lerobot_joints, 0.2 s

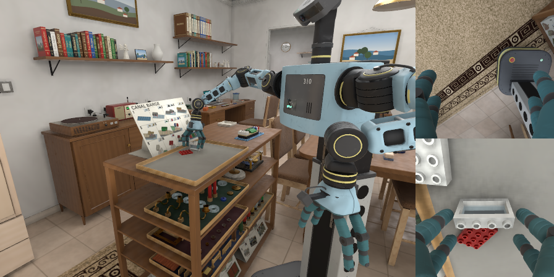R joints 21 100 -49 97 -71 52 39, 381 -509 40, 19 18 -97, -69 73 0, 74, tips 19 -45 131, 19 45 131, -19 45 131, -19 -45 131. L joints 71 102 -91 138 -102 74 -52, 282 344 69, 0 0 -100, 0 -100 0, 112, tips 19 66 131, 19 -66 131, -19 -66 131, -19 66 131. Torso joints 734. Base. Camera 655 675 421, -28 -92 -27, -96 29 -2
{"right_j1.pos": 20.5, "right_j2.pos": 99.8, "right_j3.pos": -48.5, "right_j4.pos": 97.2, "right_j5.pos": -71.0, "right_j6.pos": 51.5, "right_j7.pos": 39.4, "right_grip.pos": 66, "right_thumb_x.pos": 18.7, "right_thumb_y.pos": -45.0, "right_thumb_z.pos": 131.3, "right_index_x.pos": 18.6, "right_index_y.pos": 45.3, "right_index_z.pos": 131.4, "right_middle_x.pos": -18.6, "right_middle_y.pos": 45.4, "right_middle_z.pos": 131.5, "right_ring_x.pos": -18.6, "right_ring_y.pos": -45.2, "right_ring_z.pos": 131.3, "left_j1.pos": 70.9, "left_j2.pos": 101.5, "left_j3.pos": -91.2, "left_j4.pos": 137.7, "left_j5.pos": -101.8, "left_j6.pos": 74.0, "left_j7.pos": -52.2, "left_grip.pos": 100, "left_thumb_x.pos": 18.5, "left_thumb_y.pos": 66.1, "left_thumb_z.pos": 131.0, "left_index_x.pos": 18.6, "left_index_y.pos": -66.1, "left_index_z.pos": 131.0, "left_middle_x.pos": -18.6, "left_middle_y.pos": -66.1, "left_middle_z.pos": 131.0, "left_ring_x.pos": -18.6, "left_ring_y.pos": 66.1, "left_ring_z.pos": 131.0, "t1.pos": 734.2, "forward.pos": 0.0, "left.pos": 0.0, "turn_left.pos": 0.0}

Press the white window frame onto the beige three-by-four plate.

{"right_j1.pos": 20.3, "right_j2.pos": 99.4, "right_j3.pos": -48.7, "right_j4.pos": 97.1, "right_j5.pos": -71.4, "right_j6.pos": 51.1, "right_j7.pos": 39.5, "right_grip.pos": 67, "right_thumb_x.pos": 18.7, "right_thumb_y.pos": -45.2, "right_thumb_z.pos": 131.3, "right_index_x.pos": 18.6, "right_index_y.pos": 45.7, "right_index_z.pos": 131.4, "right_middle_x.pos": -18.6, "right_middle_y.pos": 45.8, "right_middle_z.pos": 131.4, "right_ring_x.pos": -18.6, "right_ring_y.pos": -45.6, "right_ring_z.pos": 131.3, "left_j1.pos": 70.9, "left_j2.pos": 101.5, "left_j3.pos": -91.2, "left_j4.pos": 137.7, "left_j5.pos": -101.9, "left_j6.pos": 74.0, "left_j7.pos": -52.2, "left_grip.pos": 100, "left_thumb_x.pos": 18.5, "left_thumb_y.pos": 66.1, "left_thumb_z.pos": 131.0, "left_index_x.pos": 18.6, "left_index_y.pos": -66.1, "left_index_z.pos": 131.0, "left_middle_x.pos": -18.6, "left_middle_y.pos": -66.1, "left_middle_z.pos": 131.0, "left_ring_x.pos": -18.6, "left_ring_y.pos": 66.2, "left_ring_z.pos": 131.0, "t1.pos": 734.3, "forward.pos": 0.0, "left.pos": 0.0, "turn_left.pos": 0.0}
